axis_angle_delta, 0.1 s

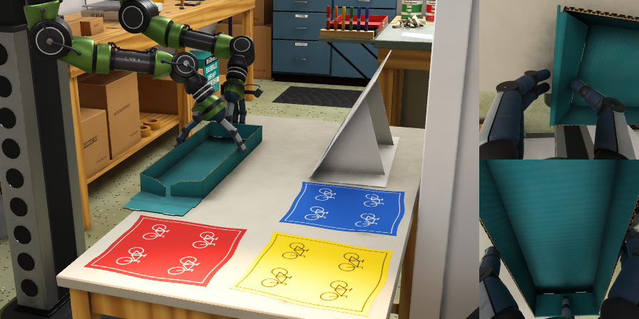R 471 -34 34, 0 0 -100, -100 0 0, 126, tips 0 -95 132, 12 93 134, -12 92 135. L 470 164 36, 0 -7 -100, 0 -100 7, 31, tips 0 26 144, 12 -22 147, -12 -22 147. Base. Camera 1119 -1645 621, -31 89 -34, 95 33 -1

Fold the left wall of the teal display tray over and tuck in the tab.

right position: 0.0 -0.1 -0.2; rotation: -0.13 0.98 -0.16 0.2; thumb: 0.0 0.3 0.2; index: 0.0 -0.3 0.1; middle: 0.0 -0.3 0.2
left position: 0.0 0.0 -0.1; rotation: 1.00 0.06 0.00 0.1; gripper: 2.7; thumb: 0.0 -0.3 0.1; index: 0.0 0.0 0.0; middle: 0.0 0.0 0.0
base: 0.0 0.0 0.0
